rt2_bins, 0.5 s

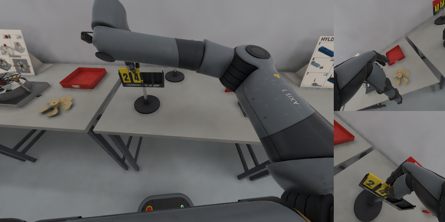R 606 102 220, 6 -3 -100, 99 -14 6, 0, tips 17 37 123, 24 53 125, 6 54 124, -14 43 56. L 470 522 372, 0 0 -100, -100 0 0, 96, tips 17 13 122, 29 -106 123, 6 -107 125, -18 -107 121. Base. Camera 129 -6 458, 67 -5 -74, -8 -100 0

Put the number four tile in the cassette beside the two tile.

0 128 128 128 128 128 128 234 126 111 133 129 141 131 128 137 130 128 128 129 128 128 128 128 128 128 0 128 128 128 128 128 128 128 128 128 128 128 128 128 128 128
